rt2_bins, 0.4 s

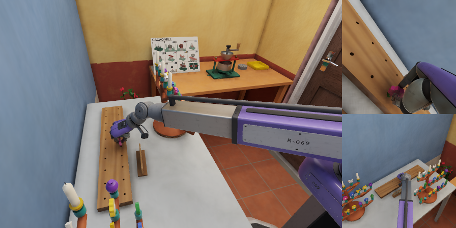R 698 -471 856, 6 -30 -95, 100 8 3, 0, tips 15 40 122, 16 60 122, 6 36 85, -8 30 74, -17 31 66. Base. Camera 606 158 1468, -17 -78 -60, -98 19 4

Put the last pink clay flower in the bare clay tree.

0 128 127 131 128 128 128 253 129 130 127 128 127 128 128 127 126 128 127 124 128 127 125 128 128 128
